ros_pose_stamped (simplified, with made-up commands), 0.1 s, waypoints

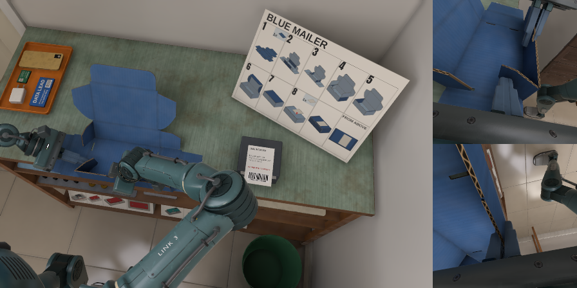R 398 -82 35, -1 43 -90, -100 -4 -1, 3. L 434 40 36, 2 -82 -57, -100 -3 0, 0. Base. Camera 156 -402 984, 40 7 -92, 19 -98 1
right_pose: {position: {x: 0.3978, y: -0.0825, z: 0.0346}, orientation: {x: -0.704, y: 0.675, z: 0.156, w: 0.155}}
right_gripper: {position: 0.0026}
left_pose: {position: {x: 0.4336, y: 0.0404, z: 0.0357}, orientation: {x: 0.637, y: -0.618, z: 0.331, w: 0.321}}
left_gripper: {position: 0.0000}
base: {forward: 0.0000, left: 0.0000, turn_left: 0.000}

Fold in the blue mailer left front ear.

right_pose: {position: {x: 0.3974, y: -0.0829, z: 0.0322}, orientation: {x: -0.706, y: 0.674, z: 0.157, w: 0.150}}
right_gripper: {position: 0.0000}
left_pose: {position: {x: 0.4362, y: 0.0645, z: 0.0387}, orientation: {x: 0.640, y: -0.615, z: 0.333, w: 0.320}}
base: {forward: -0.0005, left: 0.0002, turn_left: 0.000}
